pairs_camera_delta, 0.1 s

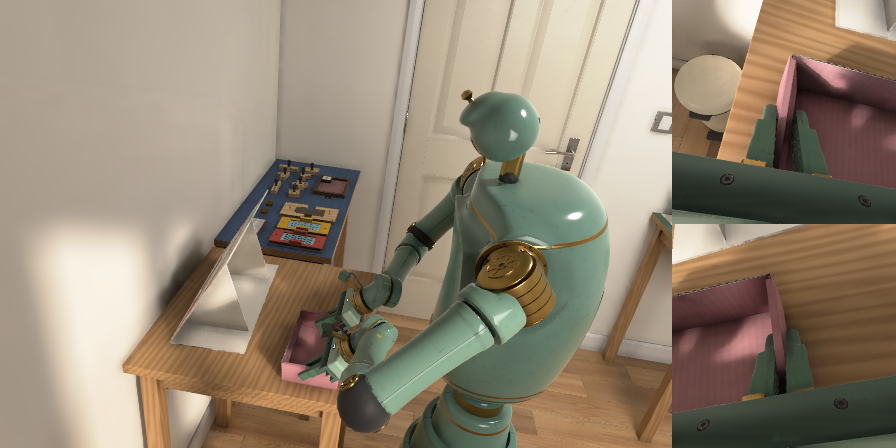R -41 265 1399, -81 45 38, 16 -46 87, 6. L -71 346 1216, -78 49 40, 16 -46 87, 15. Base. Camera 910, 9 -88 -46

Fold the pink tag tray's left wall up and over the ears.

R: position x=+0 y=+4 z=+3 rotation rx=+0.3 ry=-0.3 rz=+0.0 grip=-6 | L: position x=-3 y=+2 z=-2 rotation rx=-0.2 ry=-1.6 rz=+2.6 grip=-8 | base forward=+0 left=+0 turn_left=+0.0
